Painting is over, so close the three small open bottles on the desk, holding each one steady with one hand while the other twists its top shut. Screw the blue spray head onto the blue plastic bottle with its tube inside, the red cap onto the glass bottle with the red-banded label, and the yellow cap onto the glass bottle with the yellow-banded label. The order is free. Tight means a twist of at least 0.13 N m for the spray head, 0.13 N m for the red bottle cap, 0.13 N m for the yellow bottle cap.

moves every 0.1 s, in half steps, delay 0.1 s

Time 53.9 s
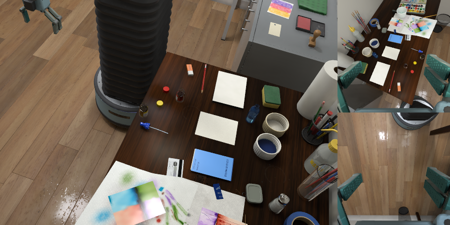C552 R399702502502600499596498471120e419662556 L550623476509574434400507494120e592564546

hold
L500500500500498502500
L500498496497494508500
L503498488495486518500
L506498480494474530500
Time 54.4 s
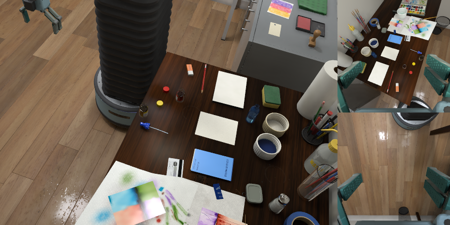C552 R399702502502600499596498471120e419662556 L551623474508574433401500488120e594566546

L508498475491464541500
L511500469488454553500
L513502463489444565500
L517508459490436573500
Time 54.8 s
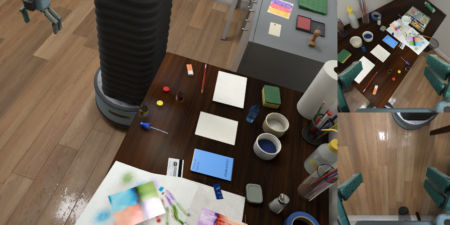C552 R399702502502600499596498471120e419662556 L553622467502571430418461458120e599578543

L518516455491426584500
L518526453495420592500
L514538455500416598500e505624468
L508550456506410603500e493632465
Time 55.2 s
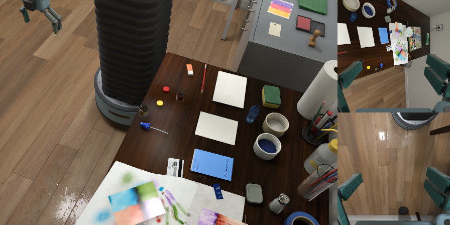C552 R399702502502600499596498471120e419662556 L557628457496569428496428431120e602601537

L499564458513404607500e477628464
L495576463520402604500
L498584472528396599500
L500586480537392589500
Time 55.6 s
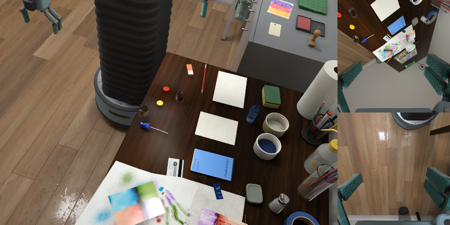C552 R399702502502600499596498471120e419662556 L558645449491575434587474459120e595626530

L493592489545390584500
L478594500552394576500
L461592509555400565500
L447586516556406555500
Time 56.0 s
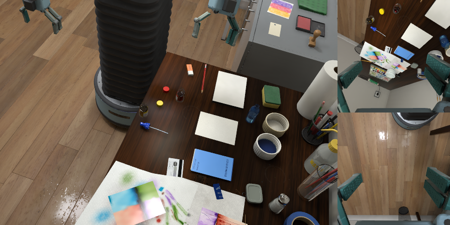C552 R399702502502600499596498471120e420662556 L554665449485590459587532538120e581642522

L436578523557416545500
L433566529555426535500
L433552529550436526500
L435540529545446520500
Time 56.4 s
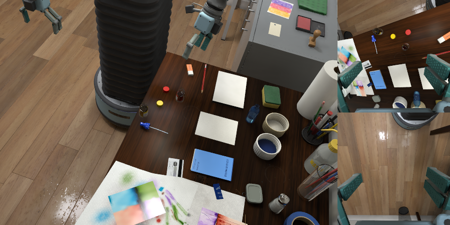C552 R399702502502600499596498471120e420662556 L539680455475596487539523589120e565650517

L443532530541456513500
L454522524533468509500
L464516519526478506500
L479508512516486503500
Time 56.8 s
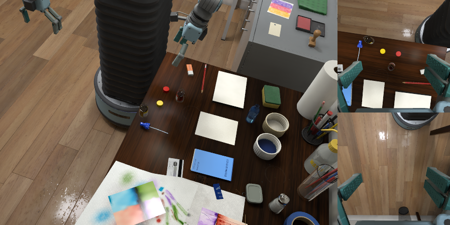C552 R399702502502600499596498471120e420662556 L528686460469595504512499599120e556652514

L490502505
L498500502
hold
hold
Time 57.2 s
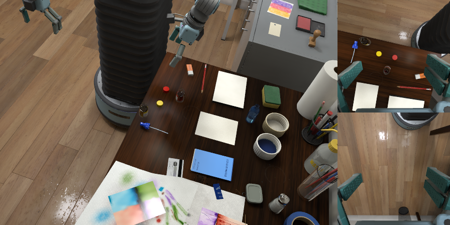C552 R399702502502600499596498471120e419662556 L526686461468594506509497600120e555652514

hold
R500504500 L500504500
R500514500e500516500 L500516500e502516500
R500528500e500532500 L500530500e502532500
R500544502e500544500 L500542500e500544500
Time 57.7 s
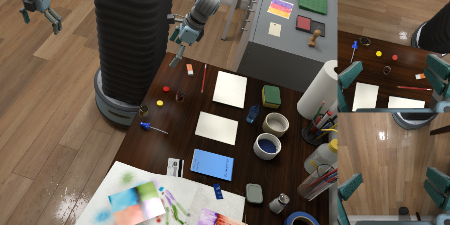C552 R399704502502600499596498471120e420665556 L527689461468595506509497600120e555656514

R500552500e500546502 L500548500e500544502
R500550500e500544502 L500550500e500544502
R500542500e500542500 L500542500e500542500
R500536500e500540500 L500536500e500540498
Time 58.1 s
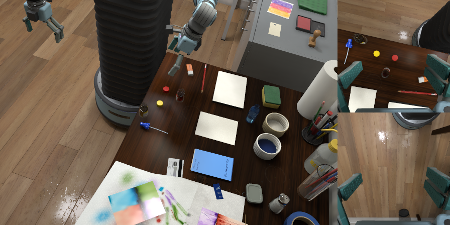C552 R399715502502600499596498471120e420675556 L527700461468594506509497600120e555665514

R500540502e500542500 L500540500e500542500
R500540500e500542500 L500540500e500542500
R500542500e500542500 L500542500e500542500
R500540500e500540500 L500540500e500540500
